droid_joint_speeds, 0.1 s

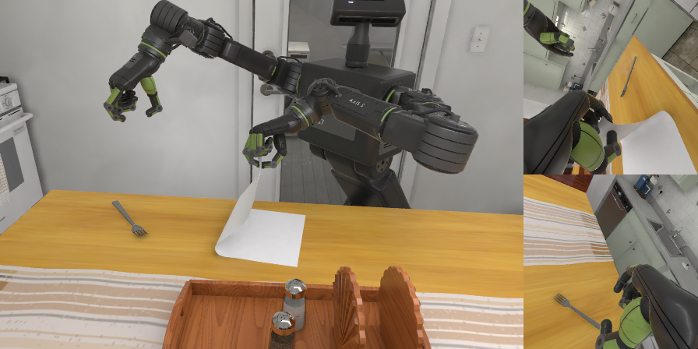R joints 117 19 -97 63 -94 76 -135, 637 -100 235, 0 1 -100, 100 0 0, 28, tips 16 17 107, 16 77 107, 6 44 74, -10 40 66, -21 39 59. L joints 98 39 -84 136 46 -84 52, 439 69 126, 45 18 -88, -73 63 -25, 0, tips 19 -38 107, 20 -49 107, 6 -45 63, -10 -43 56, -22 -42 51. Torso joints 388. Camera 987 690 514, -60 -67 -44, -75 66 3

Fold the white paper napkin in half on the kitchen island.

[0.00, 0.00, 0.00, -0.01, 0.00, 0.00, 0.00, 0.70, 0.000, 0.000, 0.000, 0.000, 0.000, 0.000, 0.000, 0.000, 0.000, 0.000, 0.000, 0.000, 0.000, 0.000, 0.000, -0.17, 0.18, 0.03, 0.08, 0.32, -0.14, 0.28, 1.00, 0.000, 0.000, 0.000, 0.000, 0.000, 0.000, 0.000, 0.000, 0.000, 0.000, 0.000, 0.000, 0.000, 0.000, 0.000, 0.000]
